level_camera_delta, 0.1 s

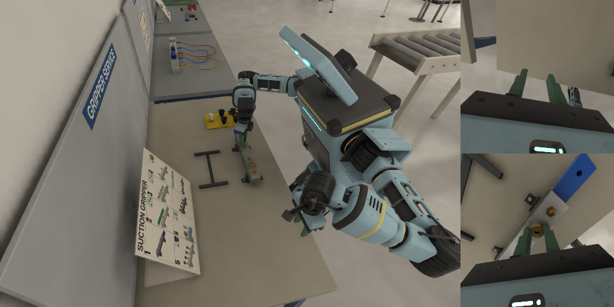R 74 784 895, 0 100 0, 46 0 89, 25. L 236 689 359, 0 100 0, -24 0 97, 40. Base. Camera 877, 1 70 71, 100 -1 0

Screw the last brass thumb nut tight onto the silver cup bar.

R500500502500559500475 L500500501 B500500500
